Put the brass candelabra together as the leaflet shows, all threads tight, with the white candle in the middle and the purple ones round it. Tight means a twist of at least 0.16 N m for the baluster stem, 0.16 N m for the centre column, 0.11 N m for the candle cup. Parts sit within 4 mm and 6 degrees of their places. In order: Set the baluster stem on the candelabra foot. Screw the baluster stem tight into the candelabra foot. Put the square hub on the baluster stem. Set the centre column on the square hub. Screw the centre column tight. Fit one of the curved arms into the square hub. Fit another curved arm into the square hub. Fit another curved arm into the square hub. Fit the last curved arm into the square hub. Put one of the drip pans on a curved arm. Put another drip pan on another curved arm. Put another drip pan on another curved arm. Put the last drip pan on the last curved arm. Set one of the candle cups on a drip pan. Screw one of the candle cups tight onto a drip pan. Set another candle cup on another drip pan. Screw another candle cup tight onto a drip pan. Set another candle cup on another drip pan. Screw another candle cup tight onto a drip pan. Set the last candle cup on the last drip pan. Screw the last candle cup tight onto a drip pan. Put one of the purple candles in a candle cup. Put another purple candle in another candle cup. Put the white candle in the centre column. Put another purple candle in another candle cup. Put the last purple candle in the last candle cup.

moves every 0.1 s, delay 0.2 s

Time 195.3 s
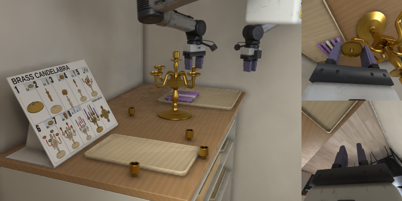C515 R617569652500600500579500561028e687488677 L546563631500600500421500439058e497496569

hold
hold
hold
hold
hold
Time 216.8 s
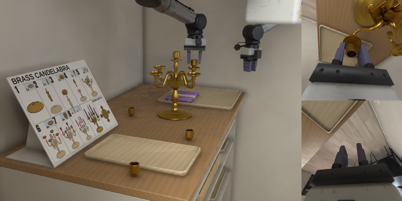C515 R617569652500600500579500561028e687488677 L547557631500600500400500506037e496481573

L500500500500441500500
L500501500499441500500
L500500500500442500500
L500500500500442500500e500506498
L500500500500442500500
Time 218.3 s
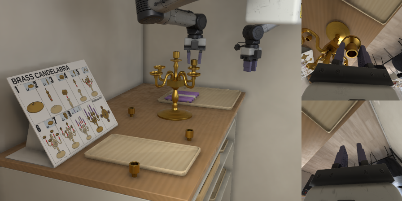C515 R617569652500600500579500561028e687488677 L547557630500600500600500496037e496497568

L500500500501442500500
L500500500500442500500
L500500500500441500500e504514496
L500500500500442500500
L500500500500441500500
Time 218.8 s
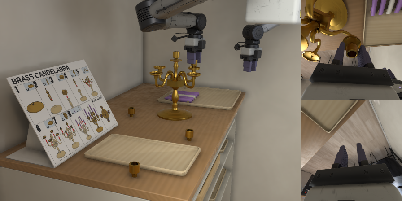C515 R617569652500600500579500561028e687488677 L547557630500600500553500585037e497504566

L501500500500445500487e505514496
L501500500500465500500
hold
L499500500500498500500
hold
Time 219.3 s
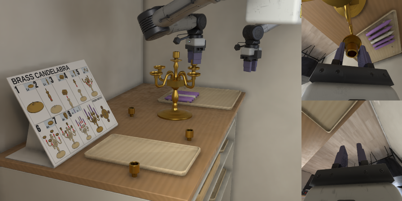C515 R617569652500600500579500561028e687488677 L547557630500600500463500593034e500511564

hold
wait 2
L500500500500524500500
L500501500500547501500
L500501500501558500500e494483505
L500500500500558500500
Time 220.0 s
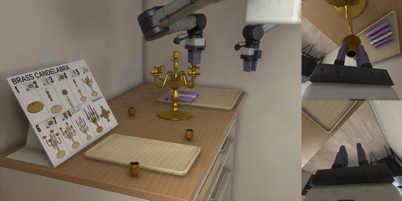C515 R618569652500600500579500561028e687488677 L547557630500600500473500596029e499510564

L499500500500558500500
L500501500501559500500
L500501500501559500500e496485504
L500501500500558500500
L500500500500558500500
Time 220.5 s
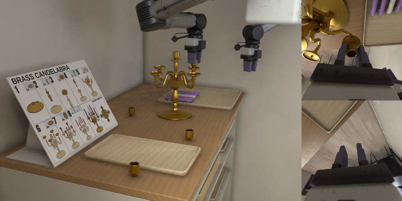C515 R617569652500600500579500561028e687488677 L547557630500600500570500572029e497502566

L500500500500559500500
L500500500500559500500e498486504
L500501500500559500500
L500501500500559500500
L500500500500559500500
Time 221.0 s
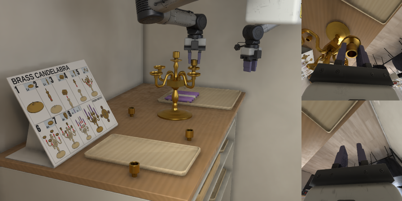C515 R617569652500600500579500561028e687488677 L547557630500600500597500475029e496495569

L499500500500558500500e499487504
L499500500501559500500
L500500500501559500500
L500501500500559500500
L500501500500559500500e501490504
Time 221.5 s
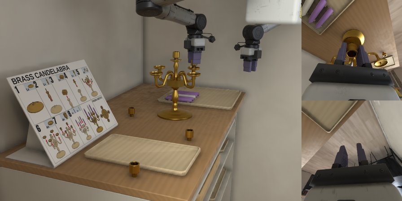C515 R617569652500600500579500561028e687488677 L547557631500600500526500403029e495489571

L500501500501559500500
L500500500501558500500
L500501500501559500500
L500501500501559500500e500489503
L500501500500559500500
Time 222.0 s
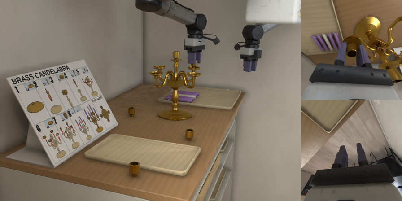C515 R617569652500600500579500561028e687488677 L547557630500600499429499430029e496485572

L500500500500558499500
L500500500500555499515
L500500500500535500507
L500501500500514500500
hold
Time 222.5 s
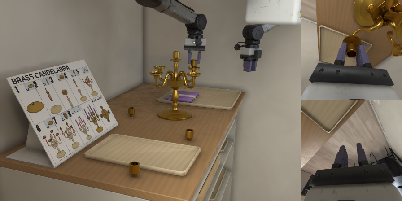C515 R617569652500600500579500561028e687488677 L547557631500600500403500526029e496481574

hold
hold
hold
hold
L500500500500476500500
L500500500500453500500e499503498
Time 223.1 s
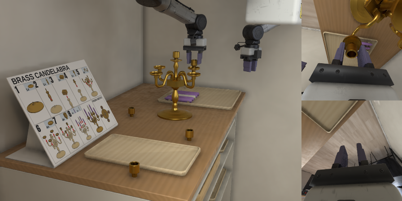C515 R617569652500600500579500561028e687488677 L547557631500600500407500538036e496480574

L500500500500443500500
L499500500500442500500
L500500500500441500500
L500500500500441500500e499507497
L500500500500441500500
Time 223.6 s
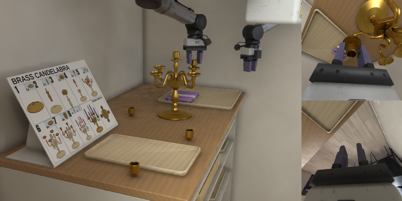C515 R617569652500600500579500561028e687488677 L547557631500600500406500466036e496483573

L500500500500441500500
L500500500500441500500
L500500500500442500500e500507498
L500500500500442500500
L500500500500441500500
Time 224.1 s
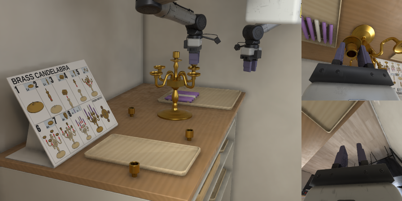C515 R617569652500600500579500561028e687488677 L547557630500600500484500401036e495488571

L500500500500441500500
L500501500500442500500e501510497
L500500500500441500500
L500500500500441500500
L500500500500441500500e501512496
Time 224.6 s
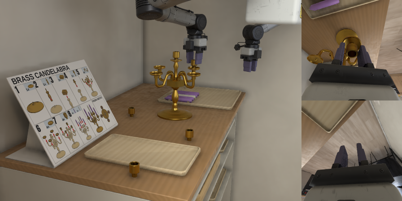C515 R617569652500600500579500561028e687488677 L547557631500600500578500437036e496493569

L500500500500442500500
L500500500500442500500
L500500500500441500500e502512496
L500500500500441500500
L500500500500441500500
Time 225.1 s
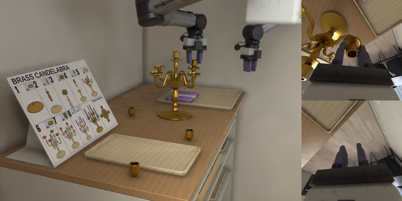C515 R617569652500600500579500561028e687488677 L547557631500600500593500537036e496499567

L500500500500441500500
L500501500500441500500e504514495
L500500500501442500500
L500500500501446500487
L501501499500465500500
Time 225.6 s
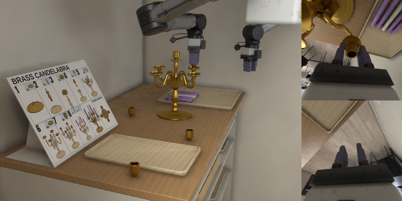C515 R617569652500600500579500561028e687488677 L547557630500600499513501599036e498507565

L501500500500486500500
L500499501
hold
hold
hold
